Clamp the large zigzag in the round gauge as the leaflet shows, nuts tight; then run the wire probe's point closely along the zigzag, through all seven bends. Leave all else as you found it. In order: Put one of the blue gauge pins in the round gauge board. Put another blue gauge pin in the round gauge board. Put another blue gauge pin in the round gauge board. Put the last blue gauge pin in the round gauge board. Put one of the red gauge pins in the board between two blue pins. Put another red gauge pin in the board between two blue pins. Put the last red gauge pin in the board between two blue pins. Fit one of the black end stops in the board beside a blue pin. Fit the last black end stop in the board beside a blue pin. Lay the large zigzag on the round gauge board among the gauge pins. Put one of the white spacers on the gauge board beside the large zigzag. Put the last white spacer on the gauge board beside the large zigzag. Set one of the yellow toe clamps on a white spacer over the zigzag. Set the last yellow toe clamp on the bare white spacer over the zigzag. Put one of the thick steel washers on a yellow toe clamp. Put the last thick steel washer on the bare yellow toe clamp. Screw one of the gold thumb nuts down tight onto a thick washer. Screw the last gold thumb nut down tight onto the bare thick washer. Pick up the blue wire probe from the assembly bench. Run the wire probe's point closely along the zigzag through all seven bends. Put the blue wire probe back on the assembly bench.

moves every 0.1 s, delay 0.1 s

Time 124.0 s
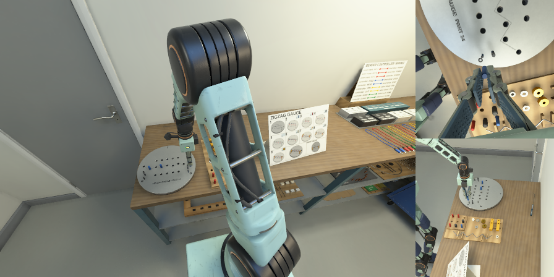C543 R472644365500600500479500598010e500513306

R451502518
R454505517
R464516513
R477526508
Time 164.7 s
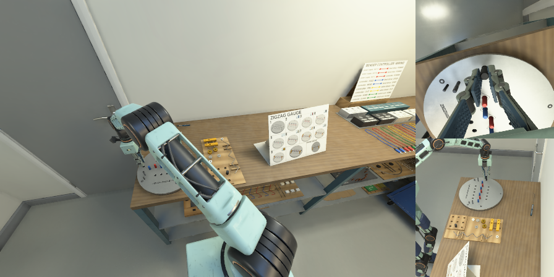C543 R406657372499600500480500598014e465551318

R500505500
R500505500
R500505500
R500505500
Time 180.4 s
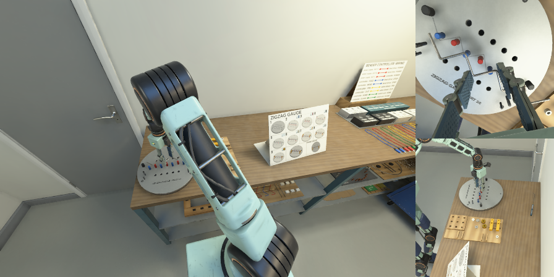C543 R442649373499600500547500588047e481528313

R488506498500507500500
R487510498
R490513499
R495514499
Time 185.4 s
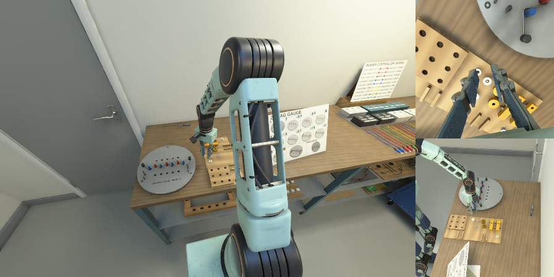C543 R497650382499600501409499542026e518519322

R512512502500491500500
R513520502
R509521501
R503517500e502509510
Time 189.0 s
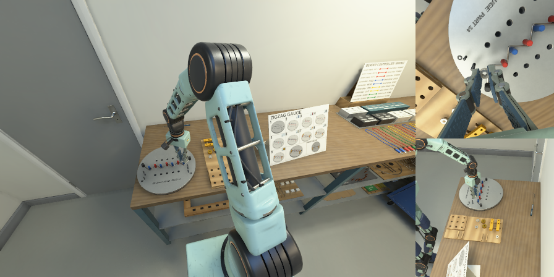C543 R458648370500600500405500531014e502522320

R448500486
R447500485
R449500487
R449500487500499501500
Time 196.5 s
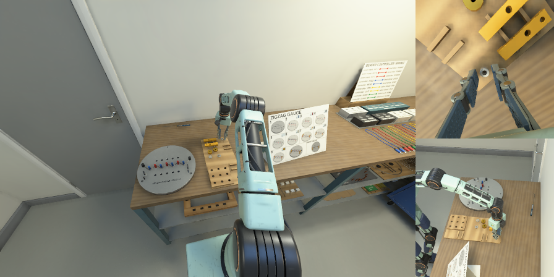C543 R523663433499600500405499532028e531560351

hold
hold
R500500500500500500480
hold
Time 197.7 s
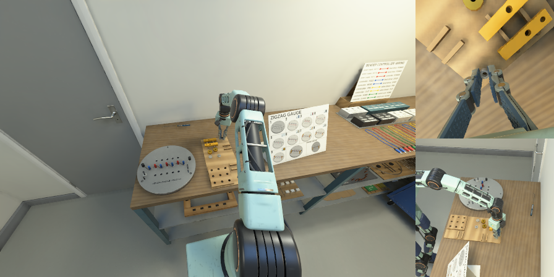C543 R523662433499600501405499532014e531560351

R494466493
R486470483500499500500
R478482473500496500500
R471492466499495500500e494467481
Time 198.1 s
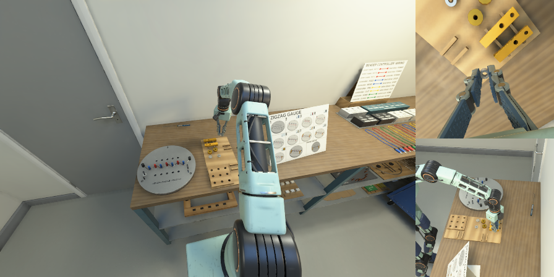C543 R519649427499600501405499530014e530549347

R467497462499495500500
R467500461499495500500
R467500461499495500500
R466500461499495501500
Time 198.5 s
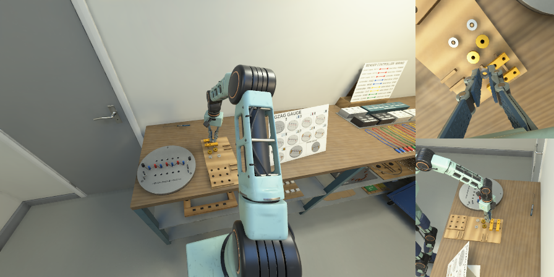C543 R503648408500600501402499521014e524532336

R466500461499495501500
R466500460499495500500
R467500461500495500500
R467500462500495500500
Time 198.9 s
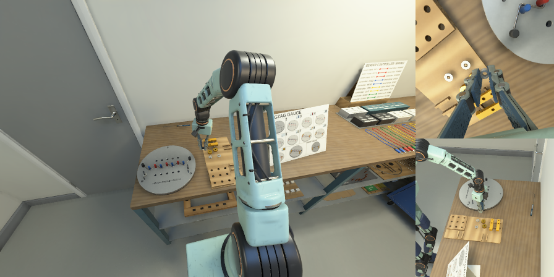C543 R489648393499600501401499514014e520526330

R467500462499495500500
R469500464499496500500
R473500468499496500500
R479501476499496500500
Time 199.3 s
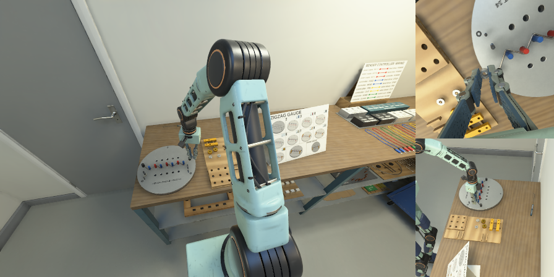C543 R475649375500600501400500507014e512519321

R486503484
R492508490500499501500
R495511495
R498508498
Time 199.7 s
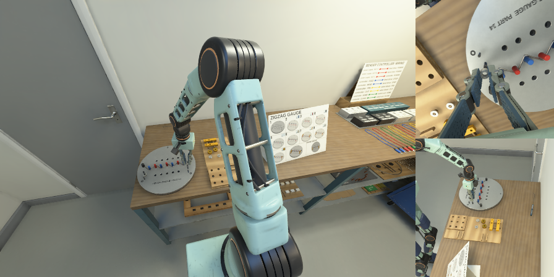C543 R470651370499600501400499504014e509519320

hold
hold
hold
R500501500
R500504500
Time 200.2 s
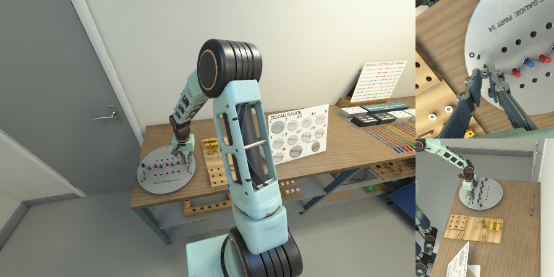C543 R470652369499600501400499504014e509520321

R500505500
R500506500
R500506500
R500506500
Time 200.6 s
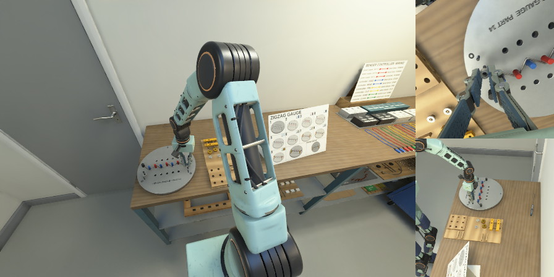C543 R470655369499600501400499504014e508521322

R500505500
R500505500
R500506500
R500506500e502504505
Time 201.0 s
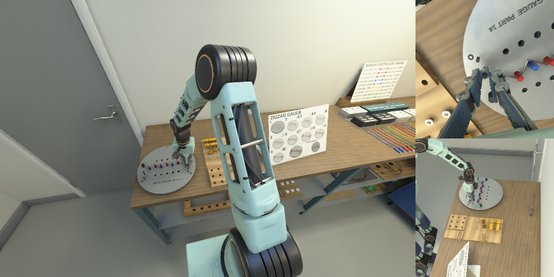C543 R470657369499600501400499504014e508522323

R500505500
R501505500
R500505500
R500506500
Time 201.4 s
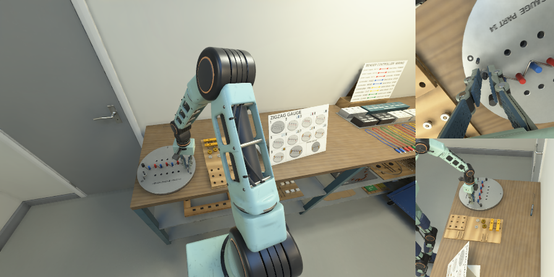C543 R470660369499600501400499504014e508523324

R500506500
R500506500
R500504500500500500510
hold
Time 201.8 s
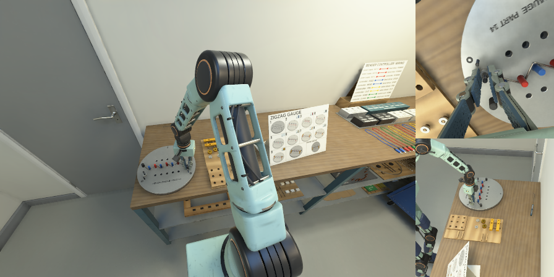C543 R470662369499600501400499504015e507525326

R500500500
hold
hold
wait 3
R500491500
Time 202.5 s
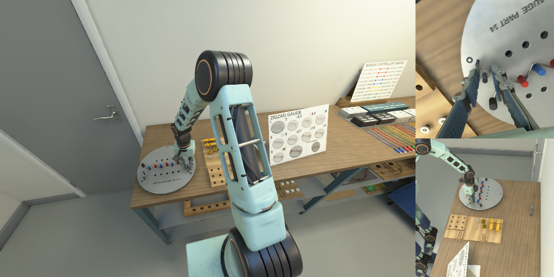C543 R470662369499600501400499504025e507525326

R500482500
R503476503
R505475507
R506482510499504500500
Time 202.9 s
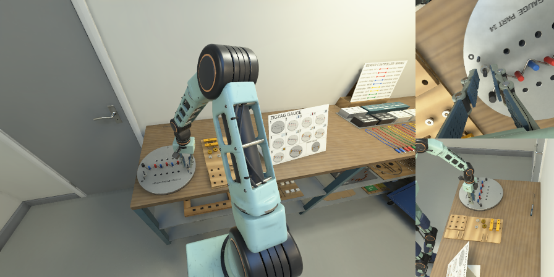C543 R471654370499600501400499504025e510520322

R507492510499510500504
R511497515500516500500
R515498521500521500500
R521499530500526500500
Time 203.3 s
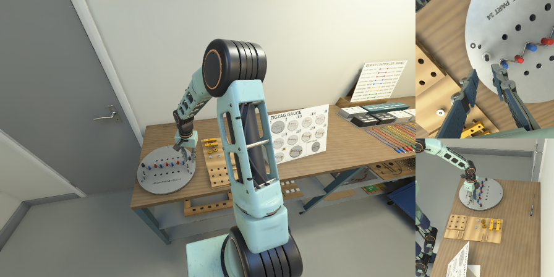C543 R474650375499600501402499518029e511520322

R526501536500530500500
R528500540500533500500
R529500541500533500500
R528500541501533500500
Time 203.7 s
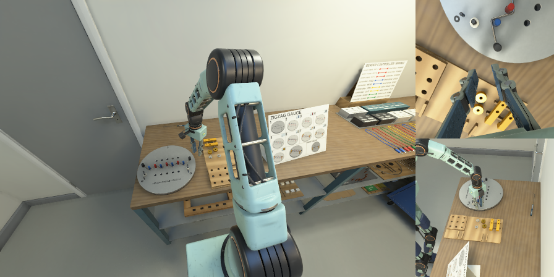C543 R484650390499600500419499559029e512525327

R528500540501532499500
R524500534500528500500
R519501527501524500500
R513501518501520500500
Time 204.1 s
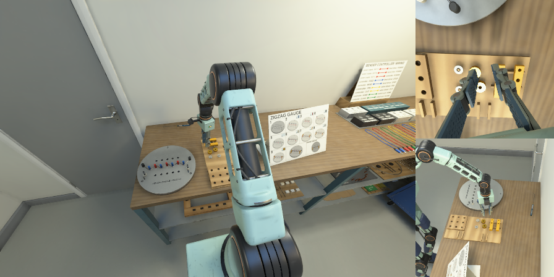C543 R496650407499600500456500590029e513533335

R508502512501517500500
R507508511501510499500
R507513511
R505515508500500500500
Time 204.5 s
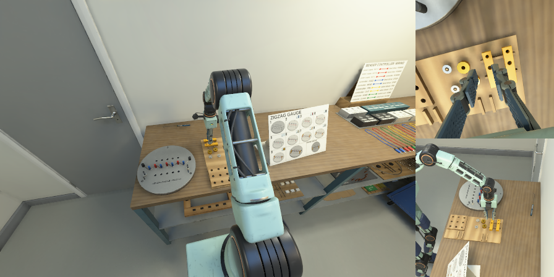C543 R501651414499600500479499598029e513538339

R503514504
R501509501
hold
hold
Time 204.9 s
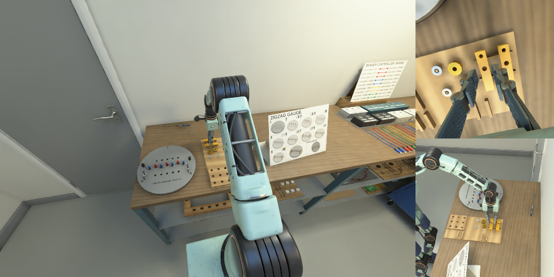C543 R502657416499600500480500598029e513542341

hold
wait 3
R500500501
hold
hold
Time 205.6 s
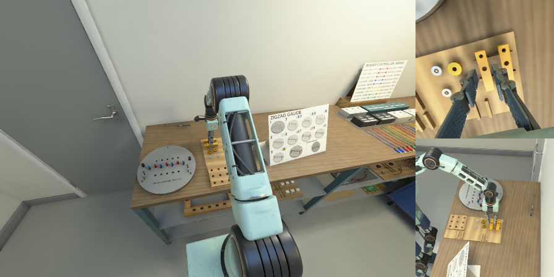C543 R502657416499600501480499598029e513542341

hold
R500506500
R500511500
R500513500e503506504
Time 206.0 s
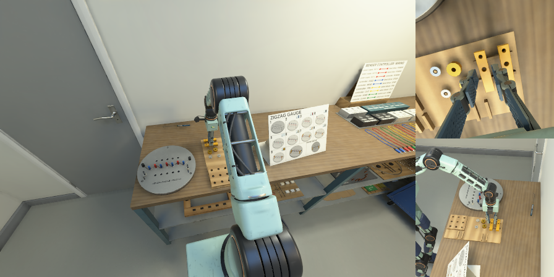C543 R502659416499600500480499598029e513542342

R500511500500500500480
hold
R500502500
hold
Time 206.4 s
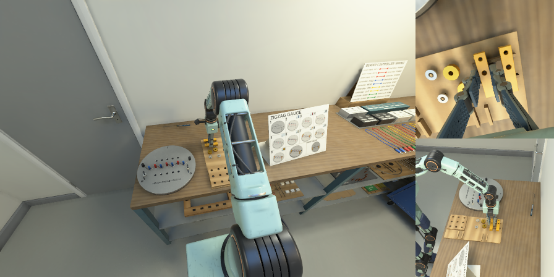C543 R502662416499600500480500598019e514545343

hold
hold
R500498500
R500491500
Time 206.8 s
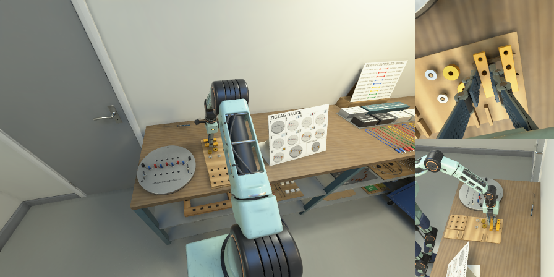C543 R502662416499600500480499598019e514545343

R499482500
R497472498
R494468496
R492476494500498500500
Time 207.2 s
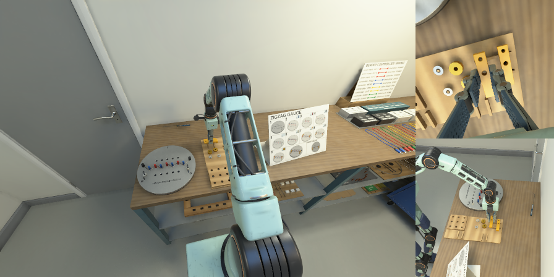C543 R501653416499600501480499598019e514541341

R489488493500496500500
R486495492499492500500
R483498490499488500500
R475499484500485500500
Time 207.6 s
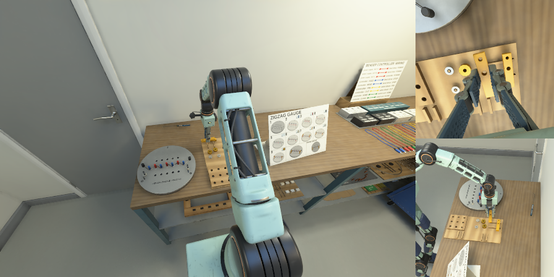C543 R496648412499600500471499596019e512536337

R465499478500482500500
R459499474500480500500
R456500473500478500500
R456500472500478500500
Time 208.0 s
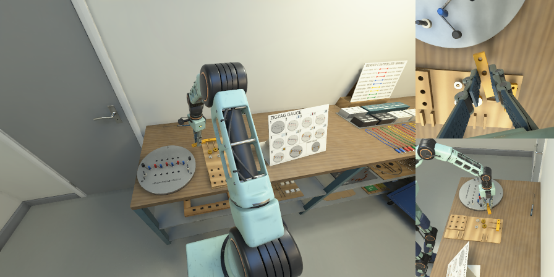C543 R478648401499600501441499581019e506531331

R455500472499478500500
R455500472499478500500
R455500472500478500500e487497492
R455500471500478501500
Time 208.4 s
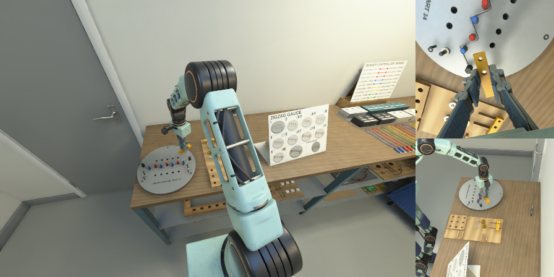C543 R461648390499600500420499560019e501529328

R456500472500478501500
R455500472500478500500
R454500472500478500500
R455499472500478500500
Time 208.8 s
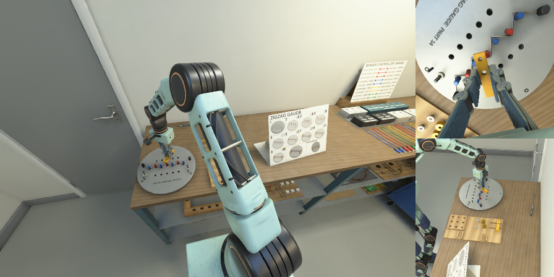C543 R441648377499600500405499530019e494529324

R456500472500478500500
R457500473500479501500
R462500476500481501500
R471500482500484501500
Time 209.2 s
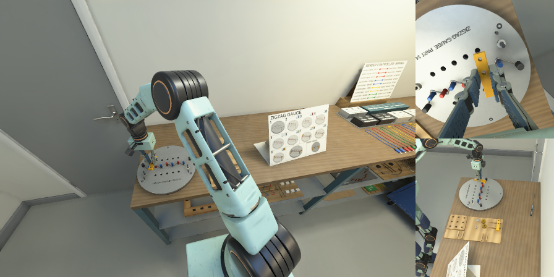C543 R422648365499600500400499497019e486532321

R481501488500488500500
R487502493499493500500
R491504494499496500500
R493509495
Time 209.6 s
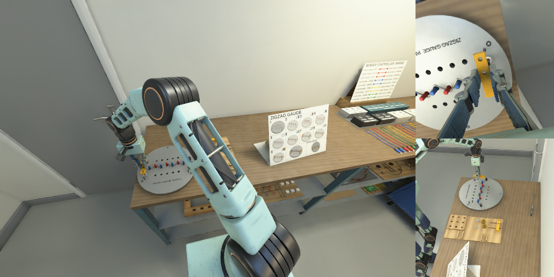C543 R414648359499600500402499482019e481535321

R495512497501499500500
R498509499
hold
hold
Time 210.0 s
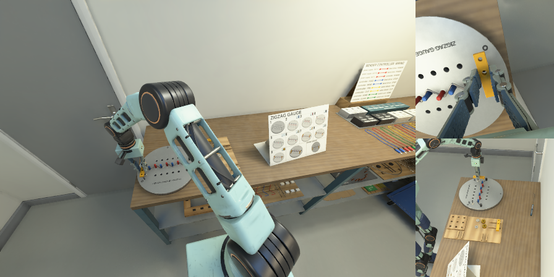C543 R412652358499600500402499480019e478537321

hold
hold
R500502500
R500505500
R500506500
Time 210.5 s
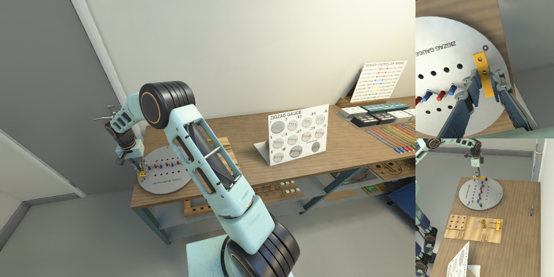C543 R412653358499600500402499480019e478537321

R500505500
R500505500
R500505500
R500505500
